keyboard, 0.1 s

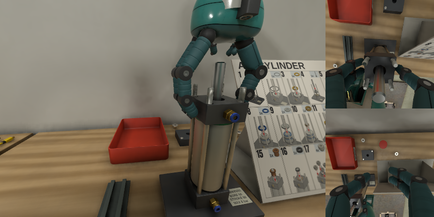R 176 -57 395, -1 100 1, 99 1 17, 39, tips 0 -29 146, 12 27 147, -12 27 147. L 80 50 183, 0 100 -1, 99 0 17, 67, tips 0 43 145, 12 -42 146, -12 -42 146. Base. Head -9 17. Camera 241, 0 30 96, 100 0 0

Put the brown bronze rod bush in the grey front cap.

L> r4 w1
